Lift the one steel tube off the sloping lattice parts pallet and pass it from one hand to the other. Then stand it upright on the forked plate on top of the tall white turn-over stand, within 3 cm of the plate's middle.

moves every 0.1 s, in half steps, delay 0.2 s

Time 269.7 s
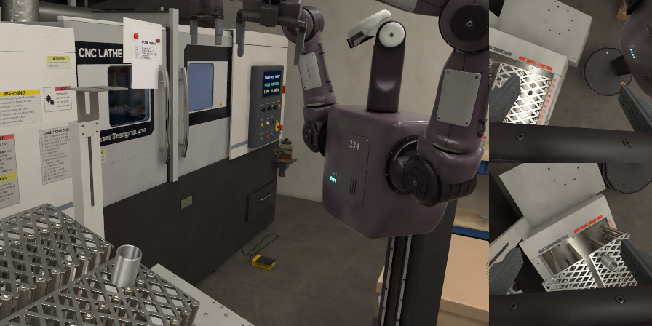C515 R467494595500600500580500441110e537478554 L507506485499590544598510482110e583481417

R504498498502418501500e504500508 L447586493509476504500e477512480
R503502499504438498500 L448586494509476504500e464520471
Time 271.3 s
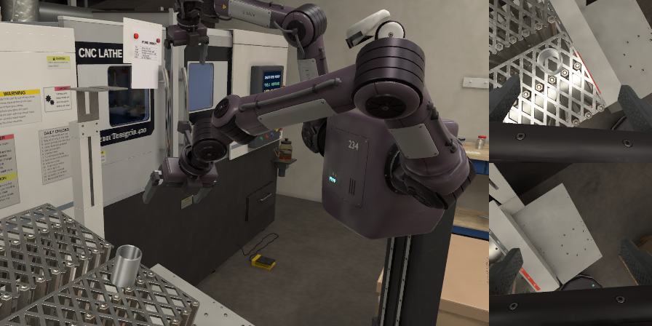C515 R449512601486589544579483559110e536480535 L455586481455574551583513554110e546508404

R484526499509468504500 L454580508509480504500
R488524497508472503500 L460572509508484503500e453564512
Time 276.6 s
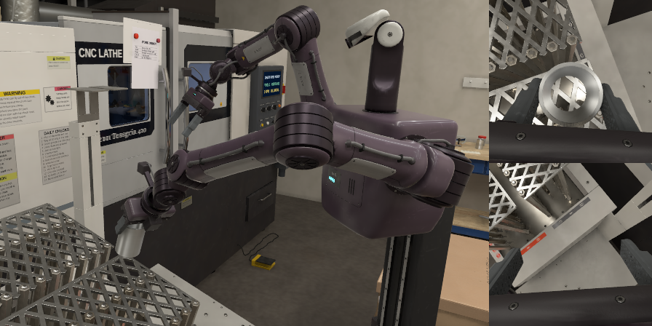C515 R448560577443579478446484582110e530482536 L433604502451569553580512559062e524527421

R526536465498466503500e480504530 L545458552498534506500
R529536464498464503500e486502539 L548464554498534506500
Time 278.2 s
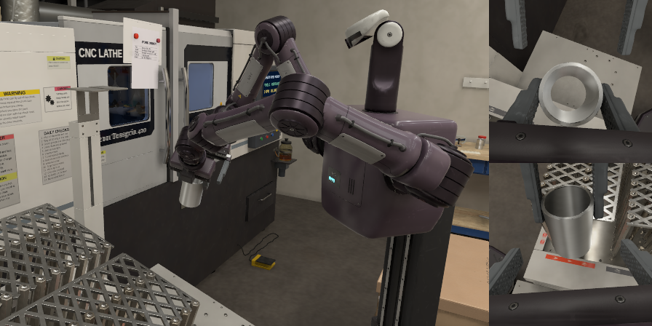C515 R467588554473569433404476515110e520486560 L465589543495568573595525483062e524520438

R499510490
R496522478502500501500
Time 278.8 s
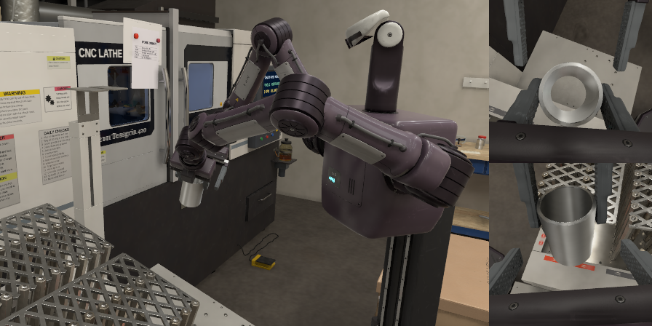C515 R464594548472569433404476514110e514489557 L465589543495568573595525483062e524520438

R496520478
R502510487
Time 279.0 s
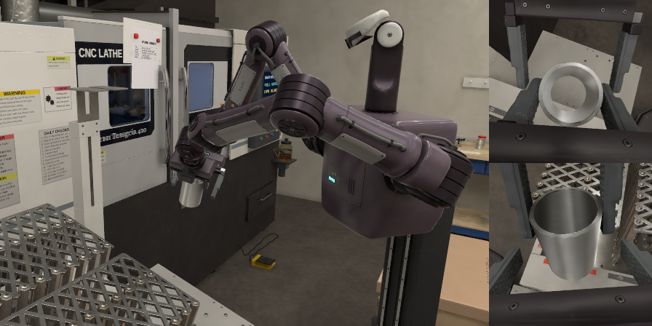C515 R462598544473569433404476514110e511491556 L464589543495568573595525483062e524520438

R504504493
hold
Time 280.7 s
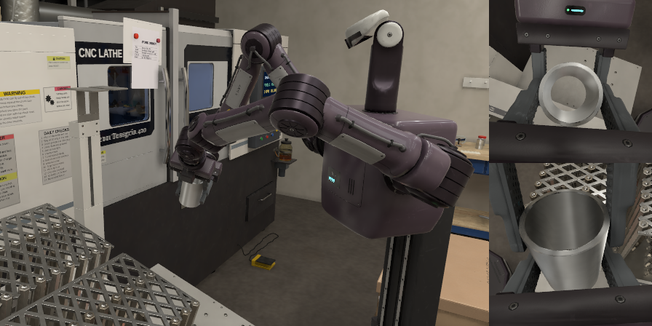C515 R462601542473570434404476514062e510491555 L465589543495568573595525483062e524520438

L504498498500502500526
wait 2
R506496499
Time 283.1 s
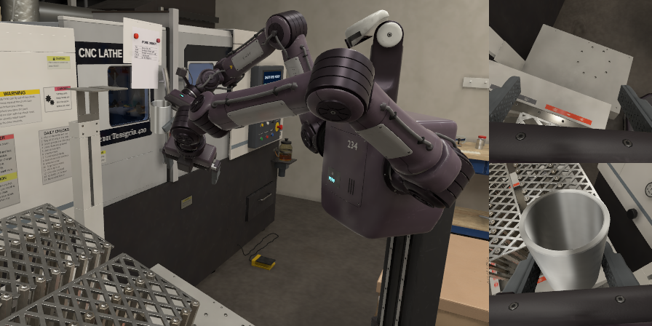C515 R432553573433559454433480571062e527482556 L467574514496569573595525482110e536509417

R447432539491536503500e478510476
R445434540491536503500e471514476
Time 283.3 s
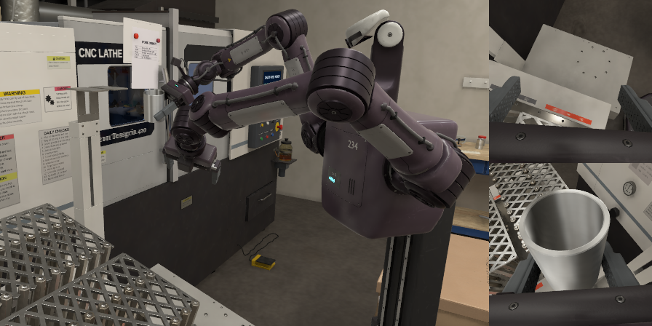C515 R424543578426557464446482582062e525482551 L467574514496568573595525482110e536509417

R446436541492534504500e472514484
R445440540492534504500e478512497
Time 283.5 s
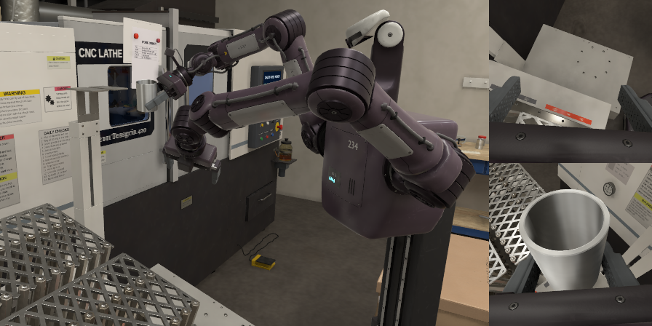C515 R418536583421555472458485589062e523484548 L467574514496568573595525482110e536509417

R444444544492536504500e478512504
R443446546493536503500e473514511
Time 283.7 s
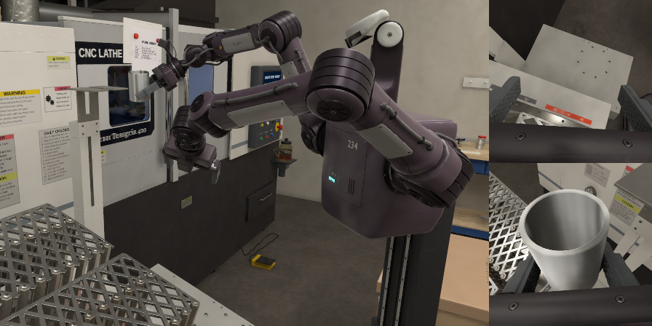C515 R411530587418554481470487595062e521485548 L467574514496569573595525482110e536509417

R442452548493536503500
R440458551492536504500
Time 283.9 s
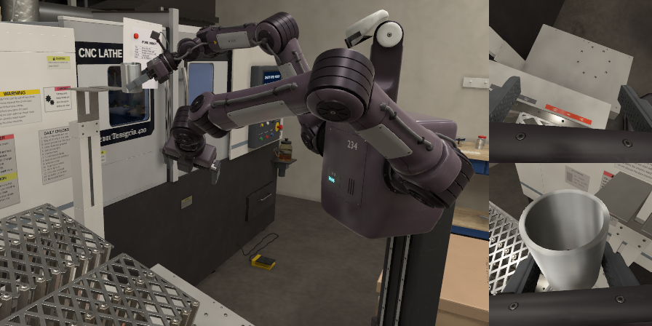C515 R404524592415552491483490598062e518486549 L467574514496568573595525482110e536509417

R435466555492536504500
R432474558492534504500
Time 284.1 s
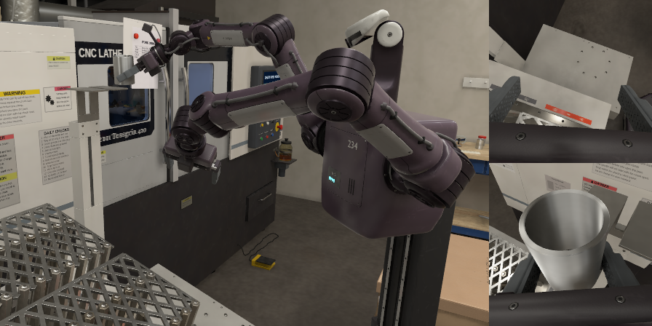C515 R396520598415552501497493600062e515488551 L467574514496568573595525482110e536509417

R432490558493530503500
R436510556496522502500
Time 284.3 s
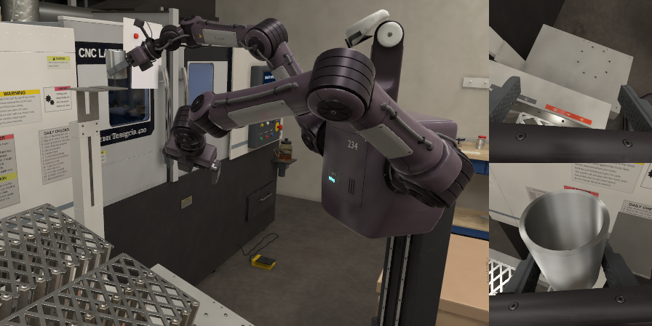C515 R388517604415551511510496599062e509492555 L467574514496568573595525482110e536509417

R449524548498512503500
R469532535
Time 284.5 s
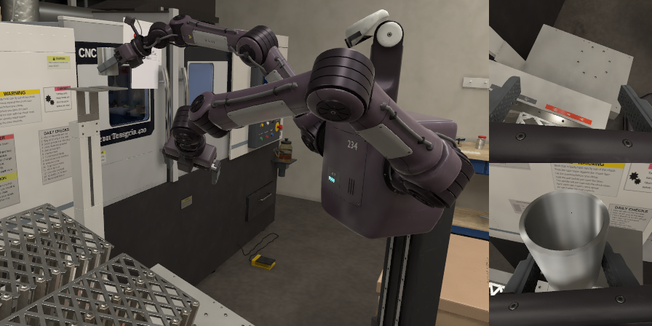C515 R380517610416552518520499598062e503498562 L467574514496568573595525482110e536509417

R487528520
R501520506
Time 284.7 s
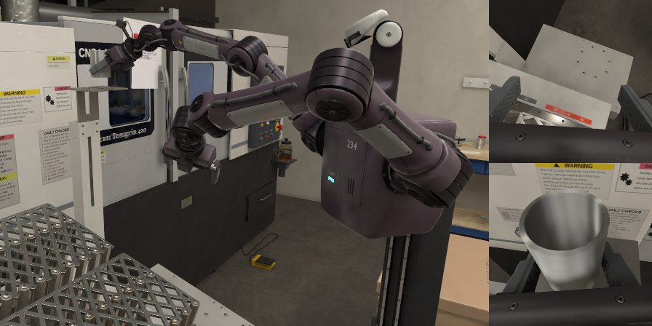C515 R374521615417551520524500597062e500504567 L467574514496569573595525482110e536509417

R507508497
R509500494
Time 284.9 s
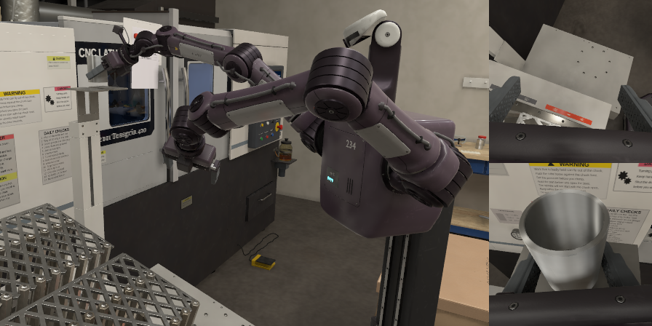C515 R372524618416551520524500597062e498505568 L467574515496569573595525482110e536509417

hold
hold
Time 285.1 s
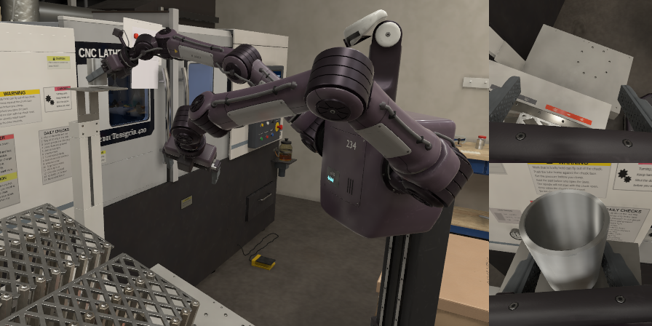C515 R372525618416551520524500597062e498506568 L467574514496568573595525482110e536509417

hold
hold
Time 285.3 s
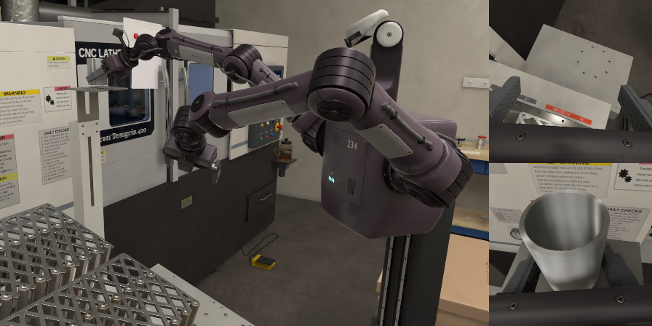C515 R372525617416551521524500597062e498506568 L467574514496568573595525482110e536509417

hold
R512492493
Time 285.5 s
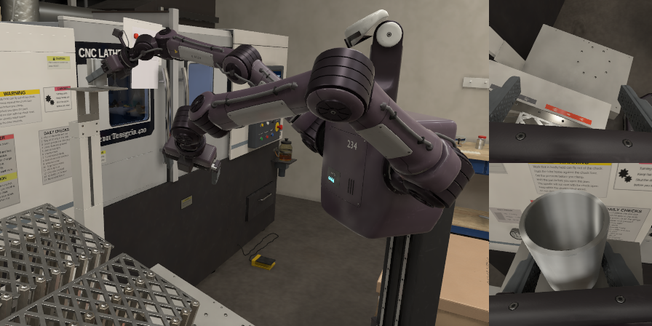C515 R372526618416551521524500597062e498506568 L467574514496569573595525482110e536509417

hold
hold
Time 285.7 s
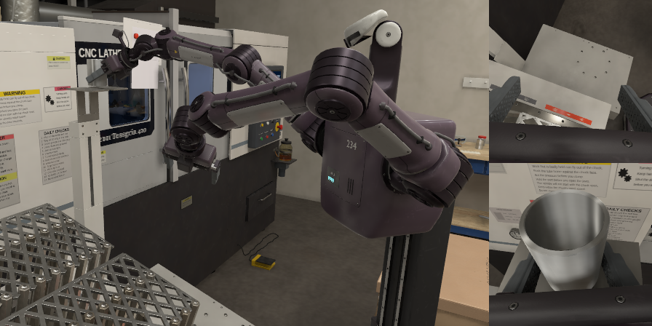C515 R372526618416551521524500597062e498506568 L467574514496569573595525482110e536509417

R508496496
hold
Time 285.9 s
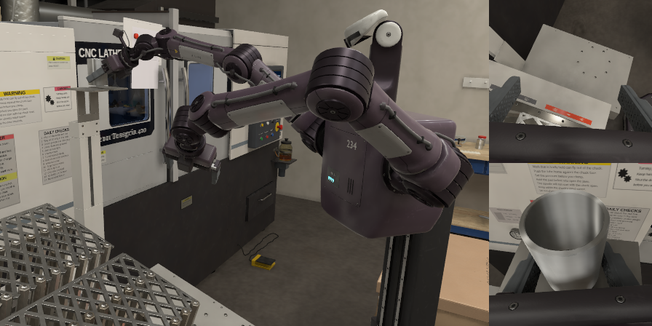C515 R372525618416551521524500597062e498505567 L467574514496568573595525482110e536509417

hold
R508498498 L506498499
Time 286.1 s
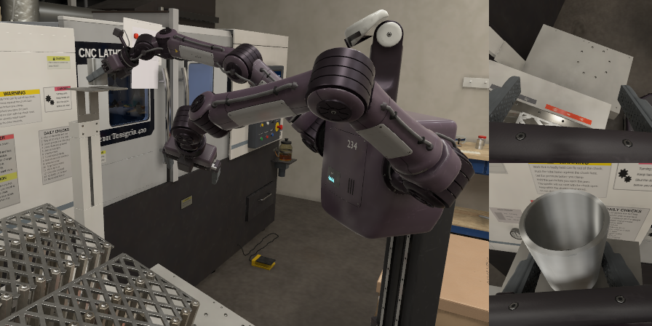C515 R372525617416551521524500597062e498505567 L467574514496568573595525482110e536509417

R509500497
R509502494499500502500
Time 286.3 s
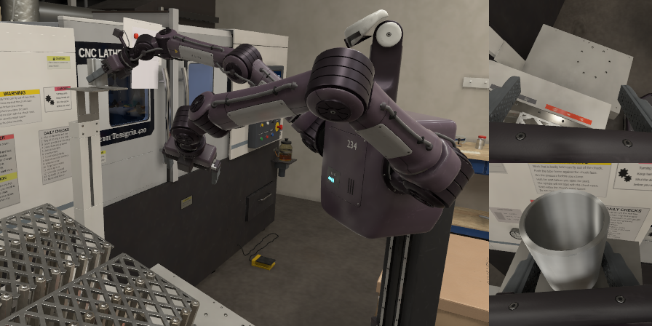C515 R372526618416551521524500597062e498505567 L467574514496569573595525482110e536509417

R508502496
R508502498
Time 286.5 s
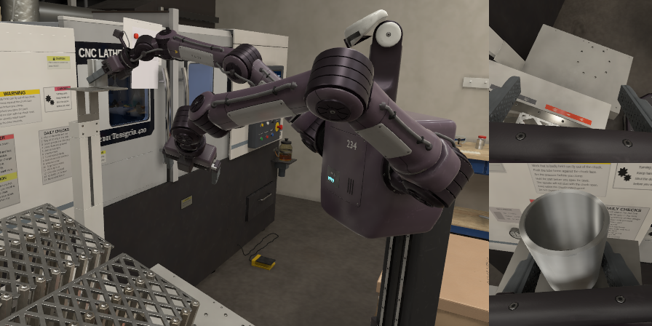C515 R372526618416551520524500597062e498505567 L467574514496569573595525482110e536509417

R508504498
R507502497
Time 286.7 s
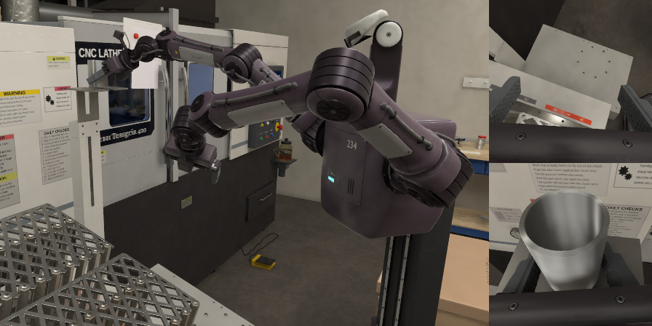C515 R372527618416551520524500597062e498505567 L467574514496568573595525482110e536509417

R508500496
R508500496
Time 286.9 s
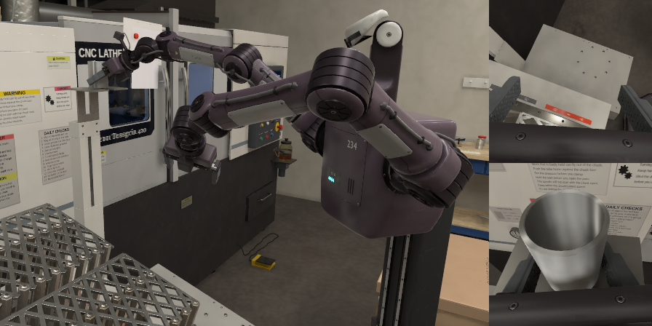C515 R372528618416551520524500597062e498505567 L467574514496568573595525482110e536509417

R508502496
R508496496
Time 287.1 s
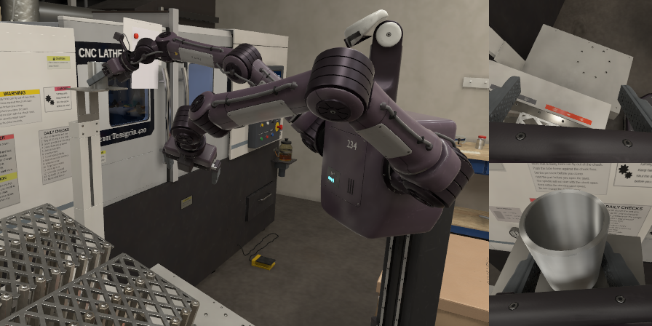C515 R372528618416550520524500597062e498505566 L467574514496569573595525482110e536509417

R507494497
hold
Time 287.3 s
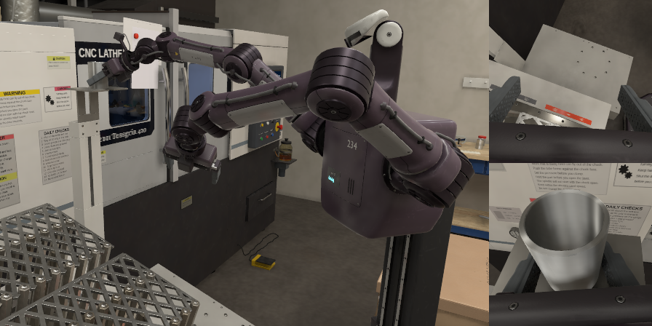C515 R372528618416550520524500597062e498505566 L467574514496568573595525482110e536509417

hold
hold
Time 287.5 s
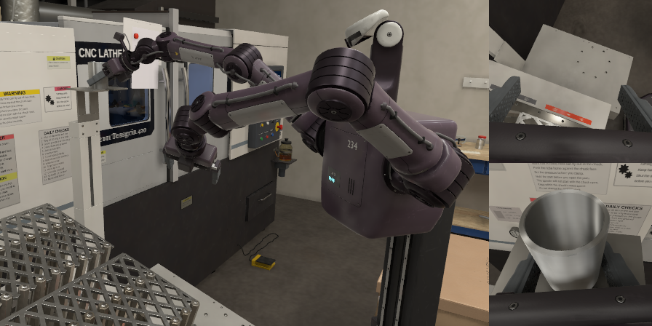C515 R372528618416551520524500597062e498505567 L467574514496568573595525482110e536509417

hold
R508496496500500500526
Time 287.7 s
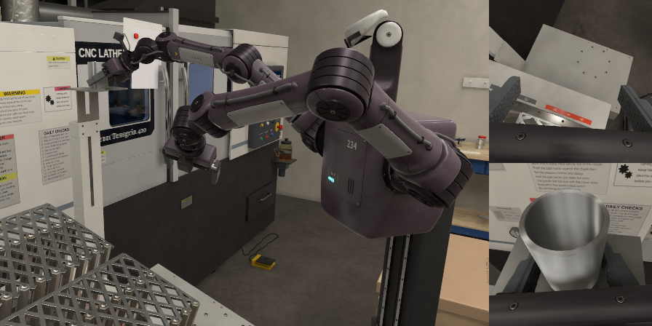C515 R372528618416551520524500597062e498505567 L467574514496569573595525482110e536509417

hold
hold
hold
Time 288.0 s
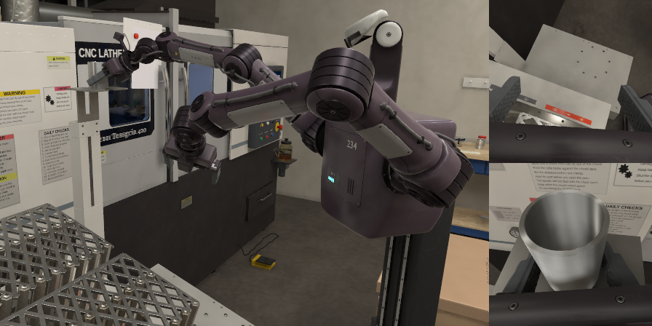C515 R372528618416551520524500597062e498505567 L467574514496568573595525482110e536509417

hold
hold
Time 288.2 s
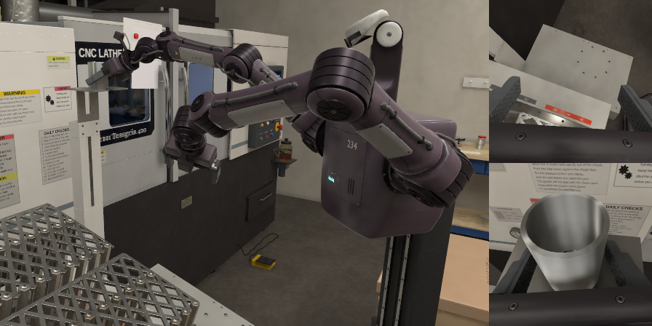C515 R373527618416551520524500597088e498505567 L467574514496568573595525482110e536509417

R506500499500500500522
R515494496
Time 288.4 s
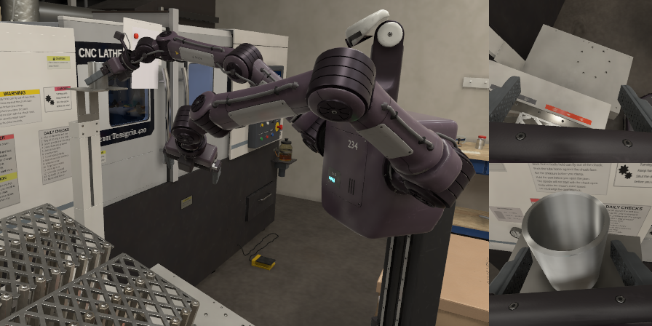C515 R373527618416551520524500597088e498505567 L467574514496568573595525482110e536509417

R530484491
R553470482
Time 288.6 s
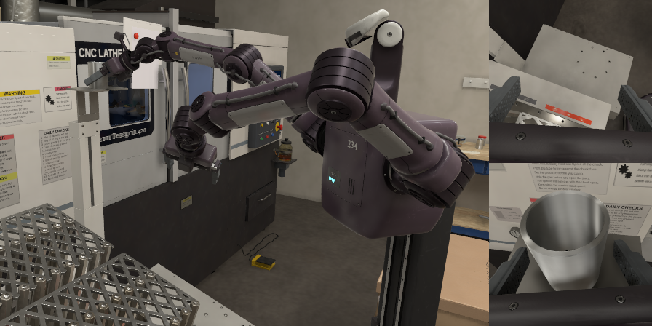C515 R373528618416551520524500597109e499505566 L467574514496569573595525482110e536509417

R575462478
R589460475
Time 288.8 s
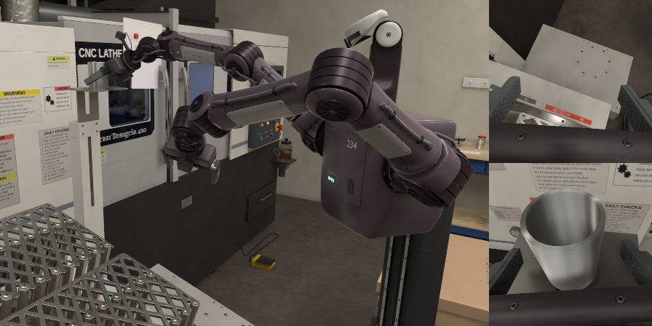C515 R376526617416551520524501597110e502500562 L467574514496569573595525482110e536509417

R590466476500500500500
R577474482
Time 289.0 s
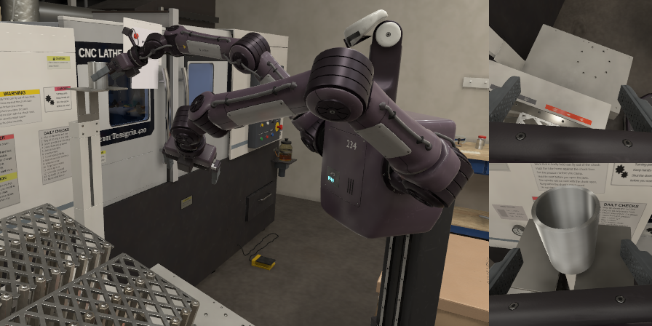C515 R385522615416550520524500597110e508493555 L467574514496568573595525482110e536509417

R562484486
R543492493
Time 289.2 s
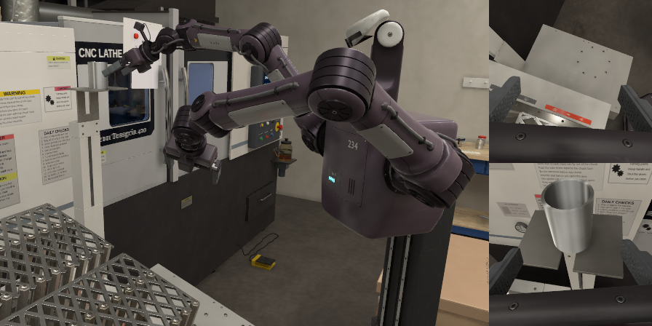C515 R392519613416550520524501597110e511491552 L467574514496568573595525482110e536509417

R528496494
R515498496
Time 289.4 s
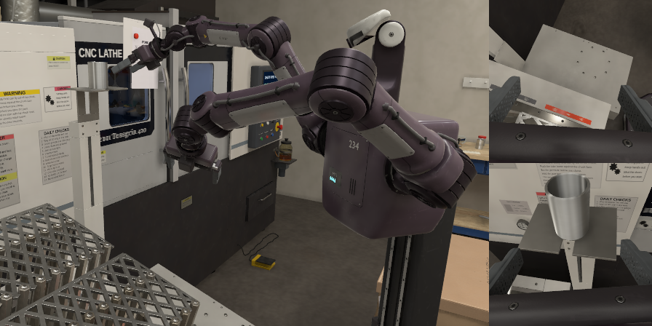C515 R400516611416550520524501597110e516487546 L467574514496568573595525482110e535509417

hold
hold
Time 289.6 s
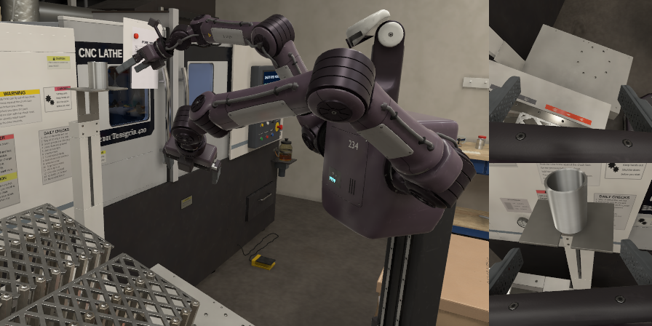C515 R402517611416550520524501597110e517487545 L467574514496569573595525482110e535509417

R507496497
hold
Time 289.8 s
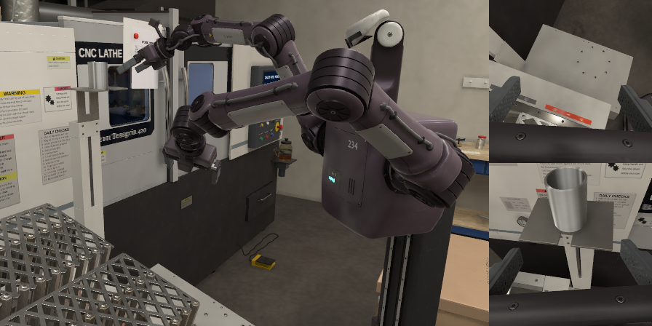C515 R402517611416550520524501597110e517487545 L467574514496568573595525482110e536509417

hold
hold
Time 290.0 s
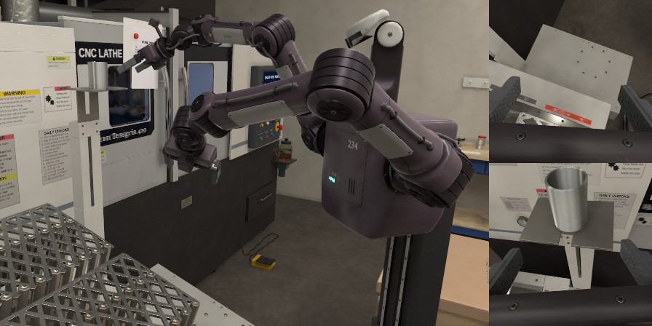C515 R403516610416550520524501597110e518487545 L467574514496568573595525482110e536509417

hold
hold
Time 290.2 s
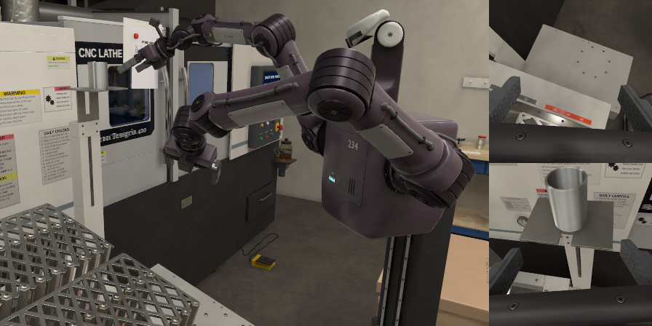C515 R403516611416550520524501597110e518487545 L467574514496568573595525482110e536509417

hold
hold
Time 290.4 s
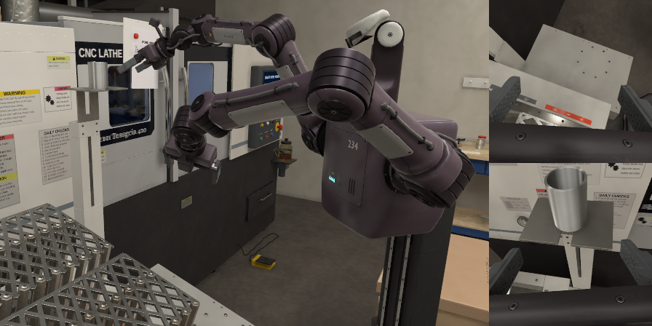C515 R402516611416551520524501597110e518487545 L467574514496568573595525482110e536509417

hold
hold
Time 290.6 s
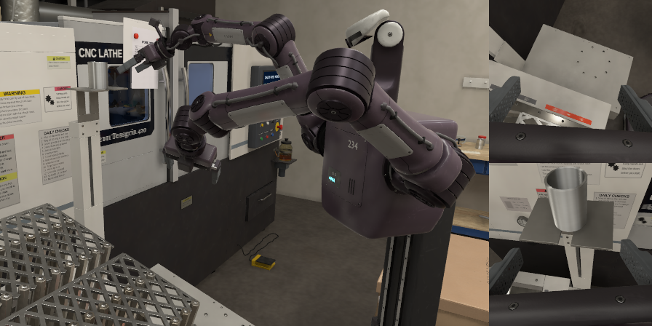C515 R402516611416551520524501597110e518487545 L467574514496568573595525482110e536509417

hold
hold
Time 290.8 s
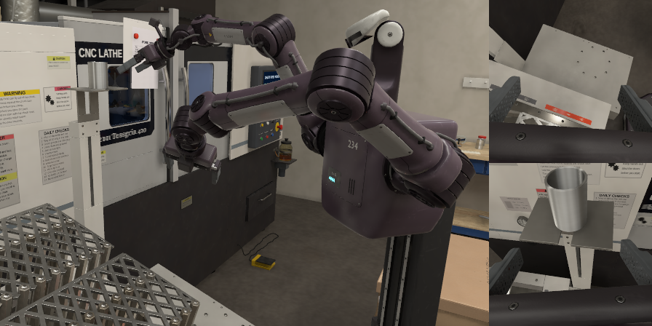C515 R402516611416551520524501597110e518487545 L467574514496568573595525482110e536509417

done
